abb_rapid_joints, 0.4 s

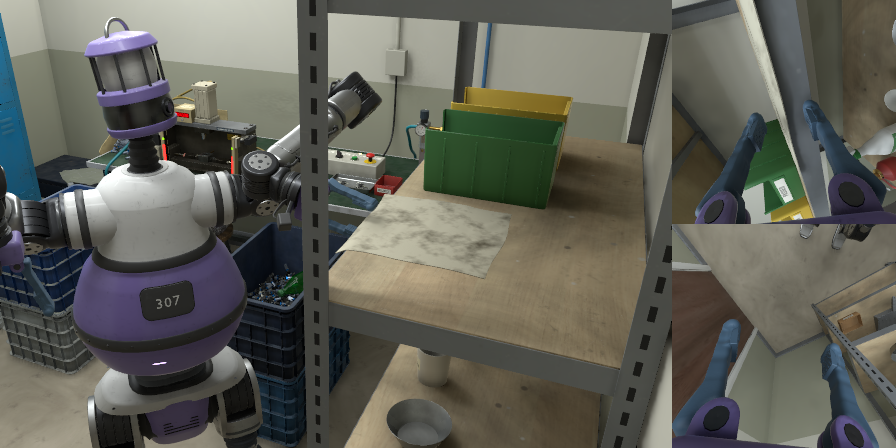R joints 141 30 -125 72 -49 99 -149, 521 -260 1327, 0 0 -100, 0 100 0, 100. L joints 152 35 -130 118 -118 100 18, 507 319 1372, 69 69 -24, -17 -17 -97, 48. Torso joints 314. Camera 1419 -105 1855, -83 34 -44, 38 93 0
T_ROB_R: MoveAbsJ [140.7,30.0,-125.4,71.8,-48.6,99.2,-148.6], vmax, fine, tool0;
T_ROB_R: g_MoveTo 100.0;
T_ROB_L: MoveAbsJ [152.3,34.9,-129.6,118.5,-117.5,99.6,18.4], vmax, fine, tool0;
T_ROB_L: g_MoveTo 47.8;
Set_torso [314.4];

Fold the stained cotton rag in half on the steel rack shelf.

T_ROB_R: MoveAbsJ [140.7,29.9,-125.4,71.7,-48.6,99.2,-148.5], vmax, fine, tool0;
T_ROB_L: MoveAbsJ [151.6,36.0,-129.0,118.0,-118.8,99.6,17.5], vmax, fine, tool0;
T_ROB_L: g_MoveTo 5.8;
